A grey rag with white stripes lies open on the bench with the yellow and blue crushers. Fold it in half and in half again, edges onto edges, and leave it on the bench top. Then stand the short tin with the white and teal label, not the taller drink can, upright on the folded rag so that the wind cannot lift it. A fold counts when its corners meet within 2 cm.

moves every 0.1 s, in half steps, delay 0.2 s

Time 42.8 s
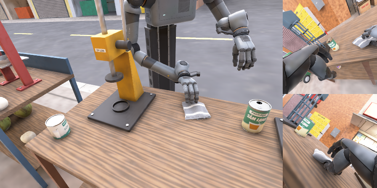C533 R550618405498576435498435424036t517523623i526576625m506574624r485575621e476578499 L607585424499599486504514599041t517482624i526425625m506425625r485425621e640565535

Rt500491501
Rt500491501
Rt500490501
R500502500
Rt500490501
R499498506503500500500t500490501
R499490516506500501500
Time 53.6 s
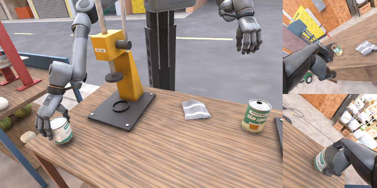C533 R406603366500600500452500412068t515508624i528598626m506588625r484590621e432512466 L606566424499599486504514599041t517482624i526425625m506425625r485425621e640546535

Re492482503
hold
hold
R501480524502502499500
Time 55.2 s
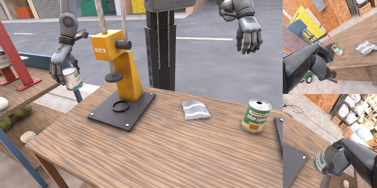C533 R414573416505600508446509417068t517509624i528599626m506588625r484589621e431450483 L607566424499599486504514599041t517482624i526425625m506425625r485425621e640545535

R569528583502492499500i500486502e499496518
R571530582502492499500i500488502e497502510
R571530582502492499500t503539491i500491502e497506502
R570528580502494499500i501492502
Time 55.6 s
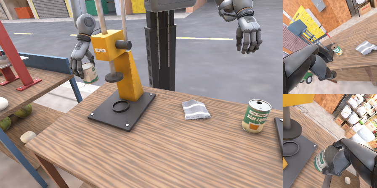C533 R427578432504600508450509414066t517509624i528595626m506589625r484589621e431448488 L606566424499599486504514599041t517482624i526425625m506425625r485425621e640546535

R571530579502494499500i500490502
R573530578502492499500i500488502
R573530578502490499500i500487502
R575530576497486500500i500489502
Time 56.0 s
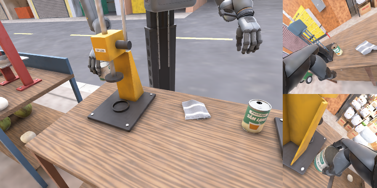C533 R444586452504600509455510411067t516509624i528597626m506589625r484589621e428453486 L607566424499599486504514599041t517482624i526425625m506425625r485425621e640545535

R578530574491482502500i501491502
R582528566485478504500i501491502
R587526556481474505500i501490502
R591524538479472506500i501488502
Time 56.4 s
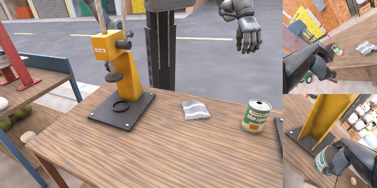C533 R461592467502600503467503406068t516509624i528598626m506589625r484589621e422469482 L607566424499599486504514599041t517482624i526425625m506425625r485425621e640545535

R593520516479472506500i501488502
R597512488482478504500t505539491i501490502
R600504465487488503500i501491502m499483498
R598498449491498502500i501491502m499483498
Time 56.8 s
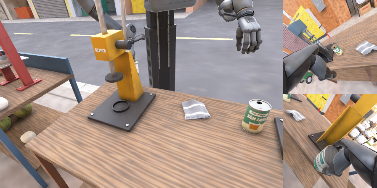C533 R478597472499599489485489402067t516509624i528596626m506589625r484589621e420489481 L607566424499599486504514599041t517482624i526425625m506425625r485425621e640545535

R593496440496506501500i501489502m499484497
R590494437497508500500i501489502m499484497
R588494437497506500500i501489502m499484497
R588494437497506500500i501491502m499484498e556574461
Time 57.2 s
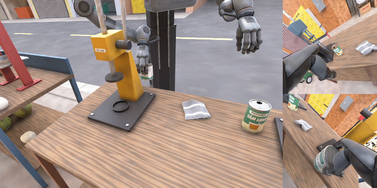C533 R501597459497599483485483403067t517509624i528597626m506589625r484589621e427515477 L607566424499599486504514599041t517482624i526425625m506425625r485425621e640545535

R589494436497506500500i501491502m499483498e564568458
R589492436497506500500i501490502m499484498e569562462
R588492437497506500500i501489502m499484497e573556463
R585492434497506500500i501489502m499484497e577548463
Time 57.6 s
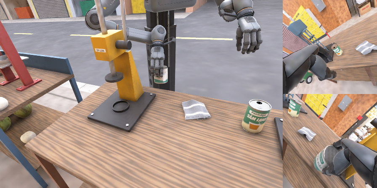C533 R521597445496598482481481404068t517509624i528599626m506589625r484589621e441530469 L607566424499599486504514599041t517482624i526425625m506425625r485425621e640546535

R583492428497508500500i501490502m499483498e579540464
R573492418503508498500i501491502m499483498e570522463
R560494411509506495500i501491502m499483498e556506461
R541494400515504493500i501490502m499483498e539492462
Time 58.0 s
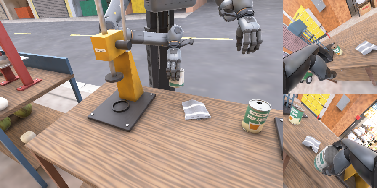C533 R537596431495598481476481405067t517509624i528597626m506589625r484589621e454538463 L607566424499599486504514599041t517482624i526425625m506425625r485425621e640546535

R523494393518504494500i501490502m499484498e527484464
R518498392517504492500i501490502m499484498e529482462
R519506394515504493500i501491502m499483498e536484465
R520510418509502495500i502491502m499483498e538490473
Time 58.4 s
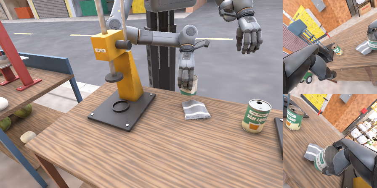C533 R546597407498600496471495404067t517509624i528598626m506589625r484589621e466536453 L607566424499599486504514599041t517482624i526425625m506425625r485425621e640546535

R522512450i502491502m499483498e533496484
R514510479499500498500i502490502m499483497e519500492
Rt504538491i502490502m499483497
Ri502490502m499483497
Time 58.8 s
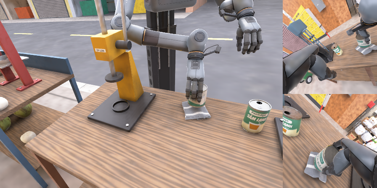C533 R551600394500600501470501405068t517510624i528599626m506589625r484589621e473535448 L607566424499599486504514599041t517482624i526425625m506425625r485425621e640545535

Ri502491502m499483498
Ri502491502m499483498
R500498500i502491502m499483498
Ri502491502m499483498
R498502501i502491502m499483498
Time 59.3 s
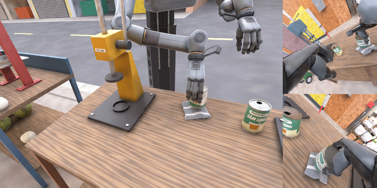C533 R550600394500600500470500405068t517510624i528599626m506589625r484589621e473535449 L607566424499599486504514599041t517482624i526425625m506425625r485425621e640546535

R497506502i502491502m499483498
R497508502i502490502m499483498
R497508502498500501500i502490502m499483498
R497508502i502491502m499483498
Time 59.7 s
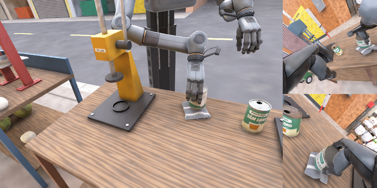C533 R550601394500600500470500405068t517510624i528599626m506589625r484589621e473535449 L607566424499599486504514599041t517482624i526425625m506425625r485425621e640546535

R497508502i502491502m499483498
R498508501i502491502m499483498
R498508501t503538492i502491502m499483498
R498506501i502491502m499483498
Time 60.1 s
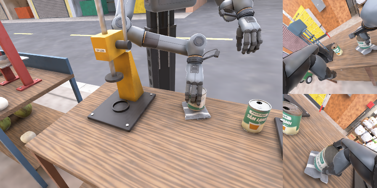C533 R549604395500600499470499405068t517510624i528599626m506589625r484589621e473536450 L607566424499599486504514599041t517482624i526425625m506425625r485425621e640546535

R498508501i502490502m499483498
R501508502i502490502m499483497
R501508502i502491502m499483497
R500508500t505538492i502491502m499483498
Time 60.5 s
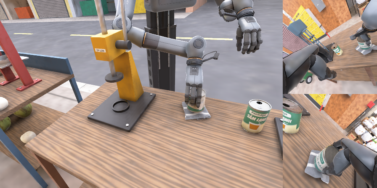C533 R549607395500600499470499405067t516510624i528598626m506589625r484589621e474537450 L607566424499599486504514599041t517482624i526425625m506425625r485425621e640546535

R498508501i502491502m499483498
R500508503i502491502m499483498
R501508502i502491502m499483498
R500508500i502490502m499483497
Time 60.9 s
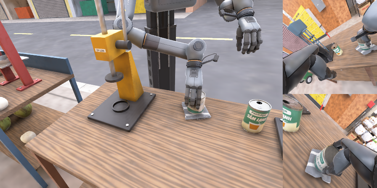C533 R549609395500600499470499405068t516510624i528599626m506589625r484589621e474538451 L607566424499599486504514599041t517482624i526425625m506425625r485425621e640546535

R500508500i502490502m499483497
R498510501i502491502m499483498
R500508500i502491502m499483498
R500496500i502491502m499483498
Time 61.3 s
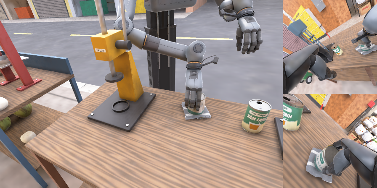C533 R549611395500600499470499405067t517510624i528598626m506589625r484589621e475538451 L607566424499599486504514599041t517482624i526425625m506425625r485425621e640546535

Ri502491502m499483498
Ri502491502m499483498
Ri502490502m499483498
Ri502490502m499483498
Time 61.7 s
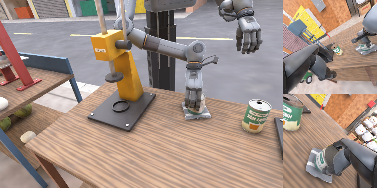C533 R549611395500600499470499405068t517510624i528599625m506589625r484589621e475538451 L607566424499599486504514599041t517482624i526425625m506425625r485425621e640546535

Ri502491502m498483498
R500496500i502491502m498483498
R500484500i502491502m498483498
R497468500500502500500t504538492i502491502m498483498
R480454500i502491502m498483498
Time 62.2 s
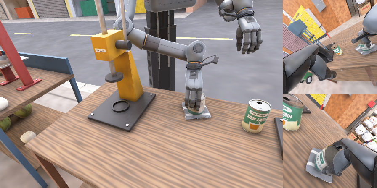C533 R549610395500600499470499405068t517510624i528599626m506589625r484589621e475538451 L607566424499599486504514599041t517482624i526425625m506425625r485425621e640546535

R463450501i502490502m498483498
R440468498i502490502m498483498
R425492498i502491502m498482498e436478512
R418504498i502491502m498482498e434474516
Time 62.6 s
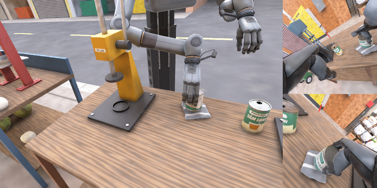C533 R545603395500600499469499405067t517510624i528599626m506590625r484589621e469536451 L607566424499599486504514599041t517482624i526425625m506425625r485425621e640546535

R418506498i502491502m498482498e438474521
R419510497i502491502m498482498e443476521
R423514499i502490502m498483497
R446526499501500502500i502490502m498483497
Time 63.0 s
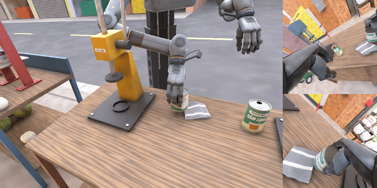C533 R528603394500600500469500405068t517510624i528599625m506589625r484589621e455531455 L607566424499599486504514599041t517482624i526425625m506425625r485425621e640545535

R474536500i502491502m498482498
R493532501t503538491i502491502m498482498
R500518500i502491502m498483498
R500508500i502491502m498483498
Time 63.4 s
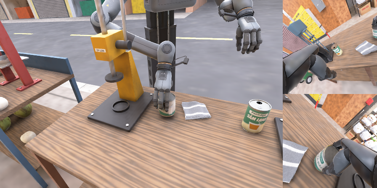C533 R516610394500600501469500405067t517510624i528598626m506589625r484589621e449530459 L606566424499599486504514599041t517482624i526425625m506425625r485425621e640546535

R501506502i502491502m498482498
R498504501t505538492i502490502m498482498
R498504501i502490502m498482498
Ri502491502m498482498
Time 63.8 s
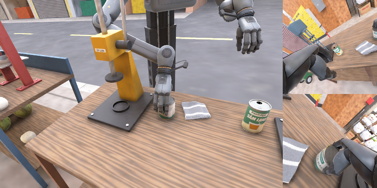C533 R516612393499600500469500405068t516510624i528599625m506590625r484589621e450531459 L607566424499599486504514599041t517482624i526425625m506425625r485425621e640546535

R501504502i502491502m498482498
Ri502491502m498482497
Ri502490503m498482498
R500506503t504531495i502492502m499486499
R500506500t501512499i501496501m499495500
Rt500499500i500499500m500501500
R498504501i500500501r500502500
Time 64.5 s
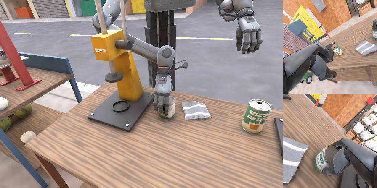C533 R516612393499600501469500405069t516509624i528600625m506590625r484589621e450531459 L607566424499599486504514599041t517482624i526425625m506425625r485425621e640546535

R498502501t500499500i500501500m500502500r500503500
Rt500499500i500501500m500503500r500503500
R500502503t501497500i500501500m500505500r500505500
R498500501t501488499i500502499m500510500r499510500
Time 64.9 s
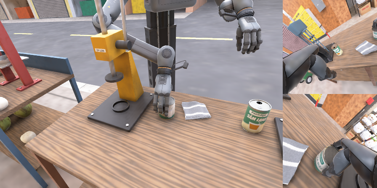C533 R516612393499600500469500405076t516505624i529603624m506592625r483592621e450531459 L607566424499599486504514599041t517482624i526425625m506425625r485425621e640546535

R500498500t502481497i500502499m500512499r499510500
R500488500499500498500t501488499i500503499m500507499r499508499
R500476500t500496500m500501500r500502499
R499460498499498498500m500498500r500499500e485478494
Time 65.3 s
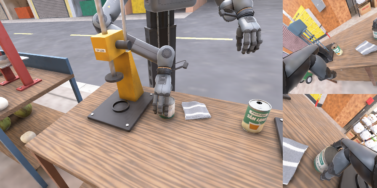C533 R516611393500600500469500405096t517489622i529603624m506604625r482603621e450531459 L607566424499599486504514599041t517482624i526425625m506425625r485425621e640546535

R500446500t500502501i500501500e483472491
R500442500
R500450500
R500468500t500501500
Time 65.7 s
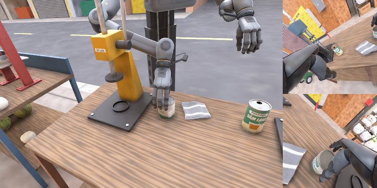C533 R516601393501600499470500405096t517491623i529606623m506602625r482602621e446526458 L607566424499599486504514599041t517482624i526425625m506425625r485425621e640546535

R500488500
hold
hold
R519496508500496500500t500501501i499494502m500498500r500499500
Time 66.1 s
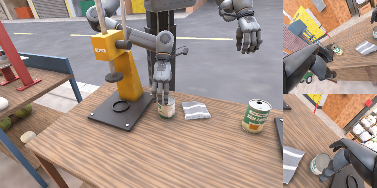C533 R516597393501600500470500405096t517491623i529606623m506602625r482602621e445524458 L607566424499599486504514599041t517482624i526425625m506425625r485425621e640546535

R541492516501492502500t500507501i499488502m500493500r501493500
R560492522501490502500t500510500i499485501m500488500r501489500
R571496526500488503500t500511500i499489500m500488500r501489500e536518482
R576504529500484500500t500509499i499491499m500488500r501489500e539518482
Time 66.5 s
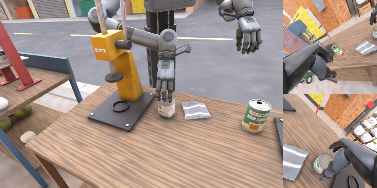C533 R523596396500600500475500403079t517498624i528594626m506595625r483595621e448527456 L607566424499599486504514599041t517482624i526425625m506425625r485425621e640546535

R578512528500480500500t500511500i499490500m500489500r501489500e540520486
R574522526500478500500t500505500i499491500m500495500r500495500e543524490
R570530524500480500500t500505500i500495500m500496500r500495500e541524491
R552550518500484500500t499503500i500497500e537524499
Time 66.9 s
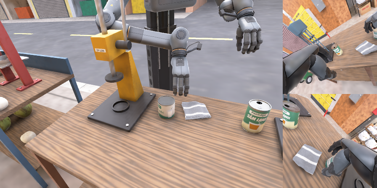C533 R538597401499600500487500401057t517509624i527583625m506582625r484583621e455530453 L607566424499599486504514599041t517482624i526425625m506425625r485425621e640545535

R534564511500490500500t499503500m500498500e531524504
R518556506500494497500t500502500i500498500
R508538504500496497500t501509499i500494499m500496499
R502520503t500501500i500499500m500499500
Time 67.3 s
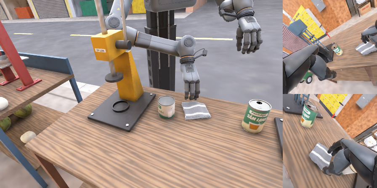C533 R548609405499600500497500400050t517513624i526579625m506580625r484580621e464535453 L607566424499599486504514599041t517482624i526425625m506425625r485425621e640546535

Ri500502500
R499500498500500500500
Rt500499500m500501500
hold
